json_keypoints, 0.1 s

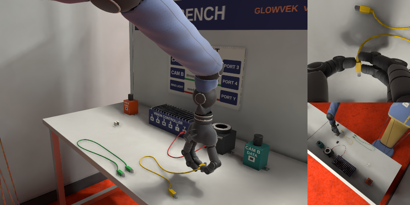R 655 -683 58, 0 0 -100, 6 100 0, 5, tips 0 -17 158, 15 7 161, -15 15 159. Base. Camera 36 -1150 518, 63 73 -28, 76 -65 1
{"arm": {"points": [655.0, -683.4, 178.0, 654.1, -695.7, 57.9, 655.6, -670.4, 58.0], "thumb": [0.0, -16.7, 158.1], "index": [15.2, 7.3, 160.7], "middle": [-15.2, 15.1, 159.1]}, "base": [0.0, 0.0, 0.000]}

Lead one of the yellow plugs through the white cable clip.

{"arm": {"points": [666.0, -673.8, 177.8, 669.0, -683.7, 57.9, 663.6, -664.5, 57.8], "thumb": [0.0, 0.5, 147.2], "index": [15.2, -8.8, 150.5], "middle": [-15.2, 1.9, 151.9]}, "base": [0.1, 0.0, 0.000]}
